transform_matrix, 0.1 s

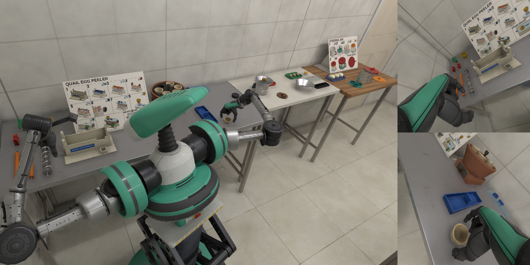R 295 -616 35, 0 0 -100, 94 33 0, 45, tips 15 6 124, 15 88 125, 6 44 74, -10 40 66, -21 39 60. L 401 315 236, 0 0 -100, -100 10 0, 30, tips 15 -16 124, 15 -77 126, 7 -44 74, -10 -40 66, -21 -39 59. Base. Camera -434 423 920, 53 -57 -63, -68 -73 9
right matrix: -0.329 0.944 -0.001 0.295 0.944 0.329 -0.004 -0.616 -0.004 -0.002 -1.000 0.035; gripper: 0.045; thumb: 0.015 0.006 0.124; index: 0.015 0.088 0.125; middle: 0.006 0.044 0.074; ring: -0.010 0.040 0.066; little: -0.021 0.039 0.060
left matrix: -0.096 -0.995 -0.001 0.401 -0.995 0.096 -0.004 0.315 0.004 0.001 -1.000 0.236; gripper: 0.030; thumb: 0.015 -0.016 0.124; index: 0.015 -0.077 0.126; middle: 0.007 -0.044 0.074; ring: -0.010 -0.040 0.066; little: -0.021 -0.039 0.059
base: 0.000 0.000 0.000

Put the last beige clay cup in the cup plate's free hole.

right matrix: -0.329 0.944 0.000 0.295 0.944 0.329 -0.005 -0.616 -0.005 -0.002 -1.000 0.031; gripper: 0.046; thumb: 0.015 0.005 0.124; little: -0.022 0.039 0.059
left matrix: -0.096 -0.995 -0.001 0.400 -0.995 0.096 -0.004 0.315 0.004 0.001 -1.000 0.236; little: -0.022 -0.039 0.059
